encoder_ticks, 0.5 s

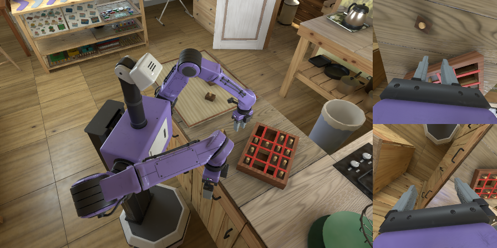R joints 170 31 41 106 4 -107 77, 392 -161 337, 0 0 -100, 0 100 0, 94. L joints 158 -8 -15 114 33 -56 -52, 453 310 124, 0 0 -100, 68 73 0, 34. Torso joints 760. Base. Camera 424 -542 1067, -20 63 -75, 96 30 0
3983,2400,2515,3250,2097,833,2923,94,3848,1957,1877,3345,2418,1415,1460,34,760,0,0,2048

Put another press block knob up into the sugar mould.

3981,2398,2516,3248,2097,833,2922,94,3935,1988,1865,3555,2339,1567,1189,34,759,0,0,2048
